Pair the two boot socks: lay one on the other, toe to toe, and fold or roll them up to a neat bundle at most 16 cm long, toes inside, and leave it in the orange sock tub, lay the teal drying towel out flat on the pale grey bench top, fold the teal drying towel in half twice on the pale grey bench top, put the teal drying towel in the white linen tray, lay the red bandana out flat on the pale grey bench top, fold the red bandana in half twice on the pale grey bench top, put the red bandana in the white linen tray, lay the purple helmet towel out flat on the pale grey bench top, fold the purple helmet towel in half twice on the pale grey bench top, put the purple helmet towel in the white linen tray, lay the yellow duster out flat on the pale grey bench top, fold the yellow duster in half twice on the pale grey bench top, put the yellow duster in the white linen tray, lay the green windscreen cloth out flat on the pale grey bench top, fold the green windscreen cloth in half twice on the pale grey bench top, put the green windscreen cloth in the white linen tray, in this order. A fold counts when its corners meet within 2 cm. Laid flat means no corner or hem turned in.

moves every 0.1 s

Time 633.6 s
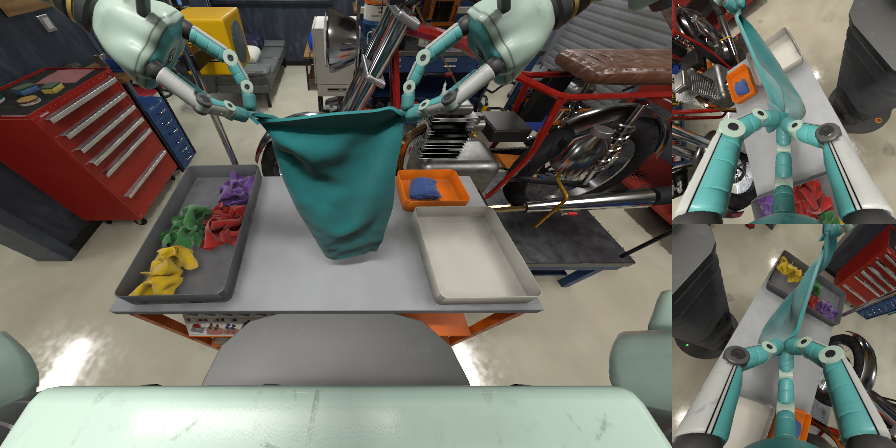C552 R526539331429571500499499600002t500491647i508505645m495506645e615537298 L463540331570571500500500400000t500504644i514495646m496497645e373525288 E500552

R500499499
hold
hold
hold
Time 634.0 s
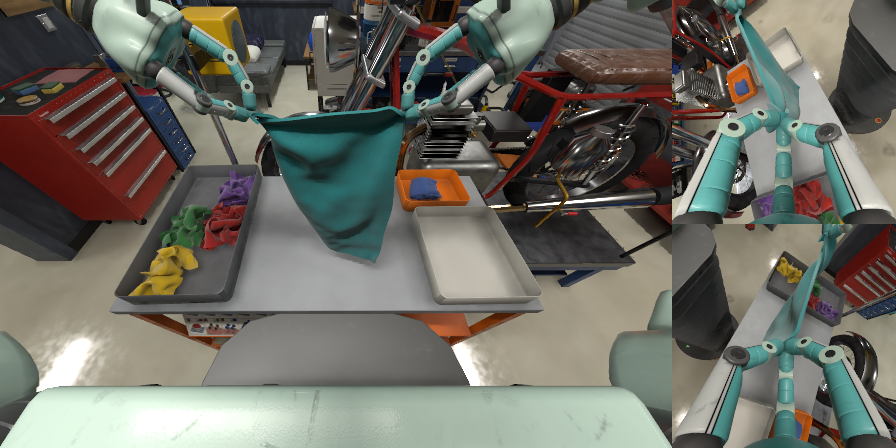C552 R526539331429571499500500600002t500491647i508505645m495506645e615537298 L463540331570571500500500400000t500504644i514495646m496497645e373525288 E500552

hold
hold
R500499498
hold
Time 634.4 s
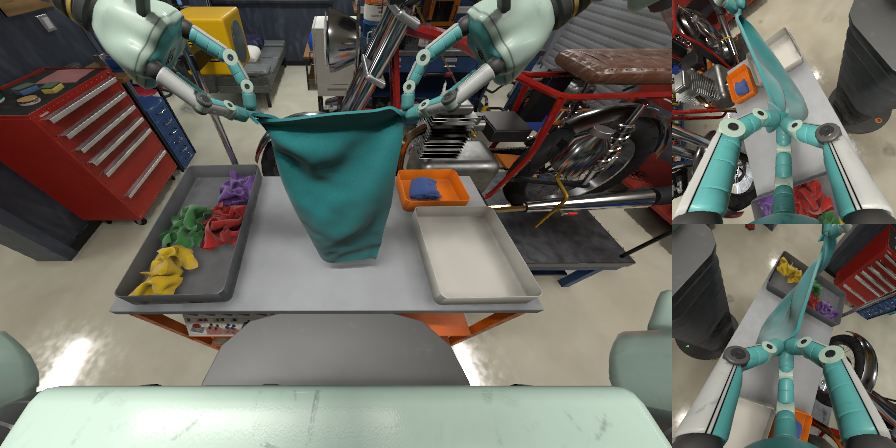C552 R526539331429571500500500600002t500491647i508505645m495506645e615537298 L463540331570571500500500400000t500504644i514495646m496497645e373525288 E500552

hold
L500498498
hold
hold
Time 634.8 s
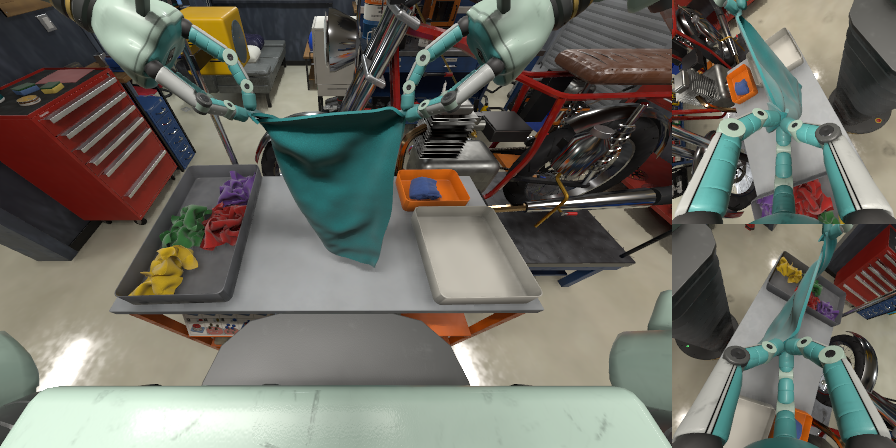C552 R526539331429571500500500600002t500491647i508505645m495506645e615537298 L463540331570571500500500400000t500504644i514495646m496497645e373525288 E500552

hold
hold
hold
hold
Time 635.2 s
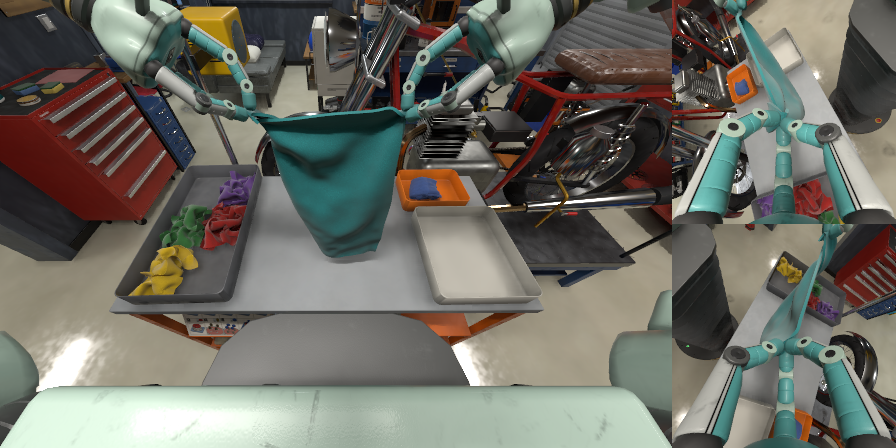C552 R526539331429571500500500600002t500491647i508505645m495506645e615537298 L463540331570571500500500400000t500504644i514495646m496497645e373525288 E500552

hold
hold
hold
hold
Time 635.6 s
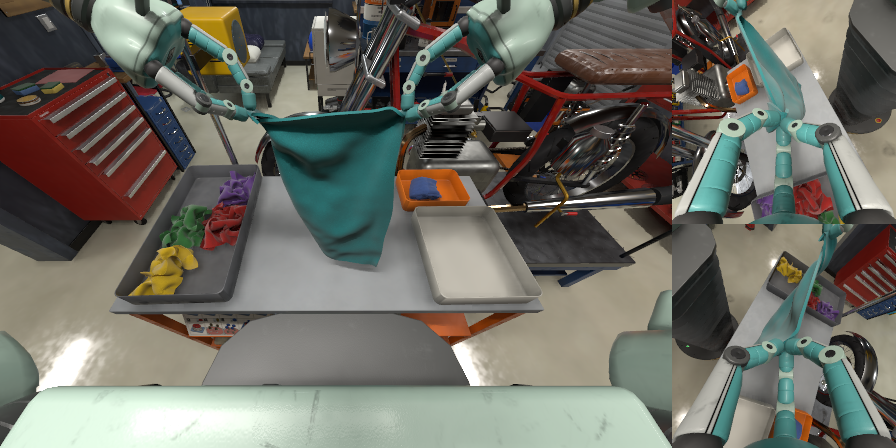C552 R526539331429571500500500600002t500491647i508505645m495506645e615537298 L463540331570571500500500400000t500504644i514495646m496497645e373525288 E500552

hold
hold
hold
hold
